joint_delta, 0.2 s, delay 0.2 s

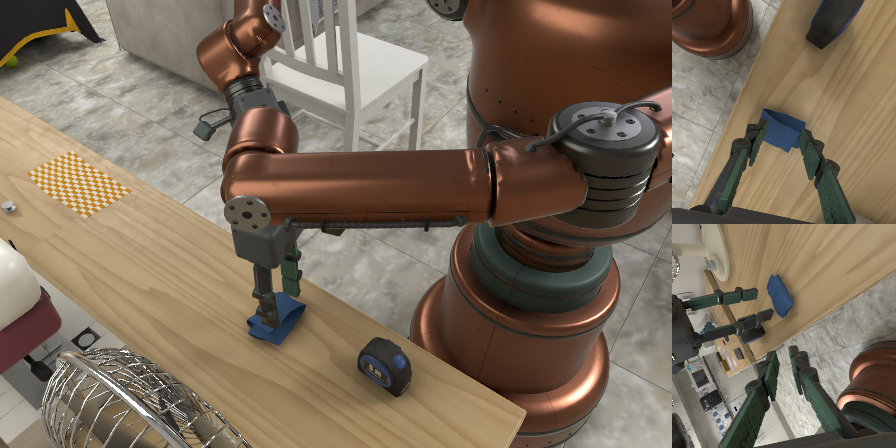R joints -3 101 3 130 131 -34 39, 499 -276 856, 30 72 -62, -24 -57 -78, 19. L joints 104 4 -78 39 -86 86 -21, 621 -200 813, 1 0 -100, 97 23 1, 50. Torso joints 257. Camera 971 173 1466, -56 -43 -71, -61 80 -1

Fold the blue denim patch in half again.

L499487501472503504434512
